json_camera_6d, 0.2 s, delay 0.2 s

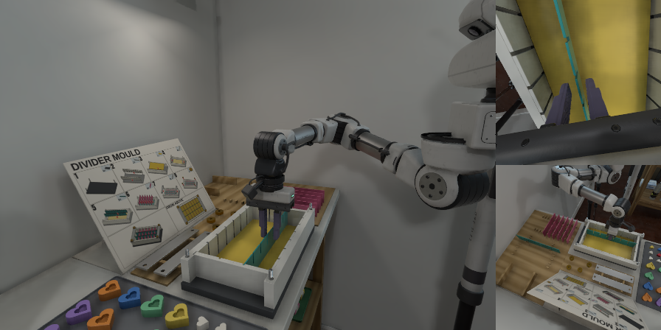R 57 172 686, 2 97 22, -91 -8 41, 22. Base. Camera 397, -3 -97 -24
{"arm": {"position": [0.057, 0.172, 0.686], "rotation": [-0.416, 0.210, -0.885, -0.909, -0.077, 0.410], "gripper": 0.022}, "base": [0.000, 0.000, 0.000]}

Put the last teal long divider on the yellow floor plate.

{"arm": {"position": [0.054, 0.114, 0.698], "rotation": [-0.417, 0.210, -0.884, -0.909, -0.079, 0.410], "gripper": 0.022}, "base": [0.000, 0.000, 0.000]}
